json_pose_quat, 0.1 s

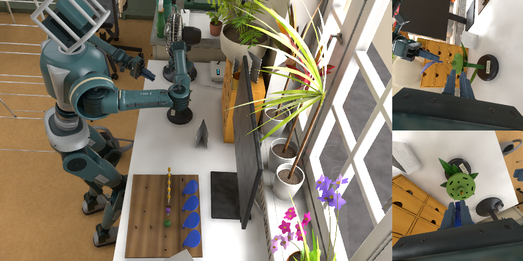R 513 -17 996, 20 15 -97, -60 80 0, 13. L 402 109 945, 55 -80 -24, -14 20 -97, 11. Base. Camera -127 -1315 2111, 35 61 -71, 89 -44 6
{"right": {"position": [0.513, -0.017, 0.996], "rotation": [0.121, -0.311, 0.942, 0.039], "gripper": 0.013}, "left": {"position": [0.402, 0.109, 0.945], "rotation": [0.181, -0.232, 0.753, -0.588], "gripper": 0.011}, "base": [0.000, 0.000, 0.000]}

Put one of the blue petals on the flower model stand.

{"right": {"position": [0.528, 0.008, 0.984], "rotation": [0.127, -0.347, 0.928, 0.049], "gripper": 0.009}, "left": {"position": [0.401, 0.109, 0.946]}}
